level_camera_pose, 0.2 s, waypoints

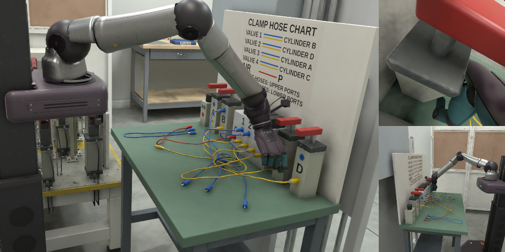R 302 484 1037, 13 96 24, 38 18 -91, 12, tips 16 29 106, 18 67 107, 7 45 67, -10 42 59, -22 41 54. Base. Camera 1393, 2 33 94, 100 -7 0
R575621509513596524538518409012t500500500i500500500m500500500r500500500l500500500 B500500500

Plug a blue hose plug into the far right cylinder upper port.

R568615505517596524534518408013i500500501m500500506r500500502l500500503
